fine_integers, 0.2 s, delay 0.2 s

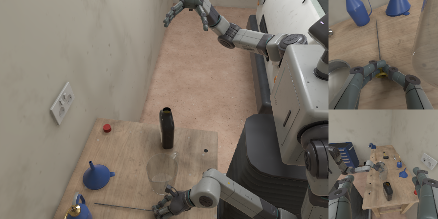R 477 -182 510, 8 92 -39, 100 -8 2, 126, tips 0 -75 146, 12 74 147, -12 74 147. L 509 324 22, 73 8 -67, -16 -95 -28, 0, tips 0 7 144, 12 -2 144, -12 -14 147. Camera 427 670 980, 10 -66 -74, -99 -15 0
47703,-18159,50978,-15657,-14579,-10561,12610,0,-7487,14559,1152,7361,14675,-1151,7361,14675,50902,32376,2223,-26761,3868,-11562,0,0,689,14406,1151,-221,14404,-1151,-1389,14663

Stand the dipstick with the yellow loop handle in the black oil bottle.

47693,-18144,50984,-15657,-14590,-10567,12610,0,-7487,14559,1151,7360,14675,-1151,7360,14675,50885,32652,4848,-26768,3930,-11565,0,0,-157,14037,1151,61,14258,-1151,-112,14164
